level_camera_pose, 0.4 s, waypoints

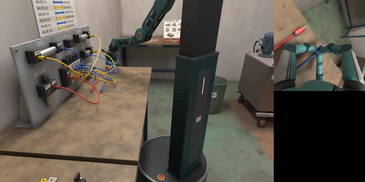R -199 451 1562, 9 75 66, 91 -33 25, 12, tips 0 -15 136, 10 6 133, -14 8 136. Base. Camera 1290, -1 42 91, 100 2 0
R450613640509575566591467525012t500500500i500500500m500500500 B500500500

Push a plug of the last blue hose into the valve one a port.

R450615640509575566591467525000t500503498i500501500m503498498
